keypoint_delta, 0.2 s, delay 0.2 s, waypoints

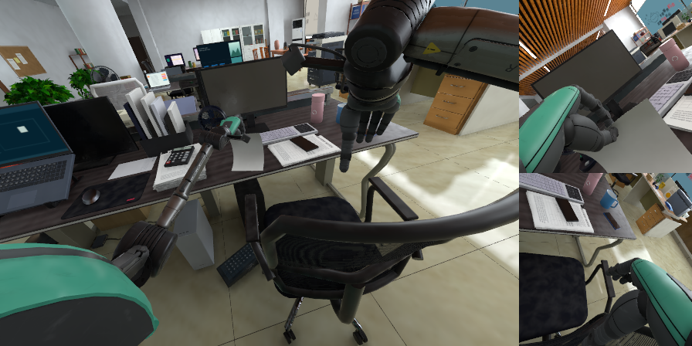R 158 197 312, 0 100 0, 51 0 86, 96, tips 15 -12 123, 21 106 124, 4 106 125, -13 107 122, -28 104 102. L -112 315 704, 16 76 64, -18 66 -73, 25, tips 20 -39 125, 21 -52 123, 4 -106 125, -13 -107 122, -28 -105 102. Camera 1221, -7 60 80, 99 12 0

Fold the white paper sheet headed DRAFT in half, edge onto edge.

R500500500 L494566479516442563507451527t500496499i499505497m500499500r500500500l501501501
